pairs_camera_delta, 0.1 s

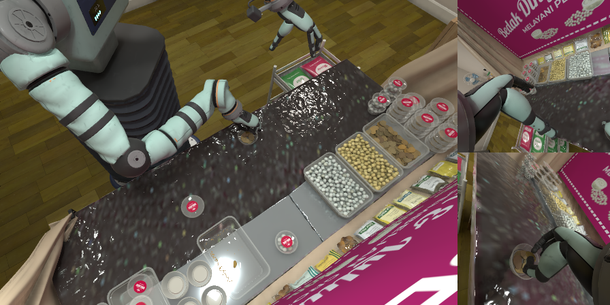R 65 -68 896, 1 48 88, 97 22 -13, 3, tips 15 27 90, 15 48 91, 6 37 56. L 155 -248 654, 0 47 88, -98 -16 9, 81, tips 13 10 103, 18 -89 104, 3 -89 105. Camera 775, 0 -48 -88

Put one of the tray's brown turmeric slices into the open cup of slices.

R: position x=-1 y=+7 z=+13 rotation rx=-0.1 ry=-0.3 rz=+0.2 grip=-3 thumb thumb_x=+0 thumb_y=+3 thumb_z=-1 index index_x=+1 index_y=-3 index_z=-1 middle middle_x=+0 middle_y=+0 middle_z=+1 | L: position x=+0 y=+0 z=+0 rotation rx=+0.0 ry=+0.0 rz=+0.0
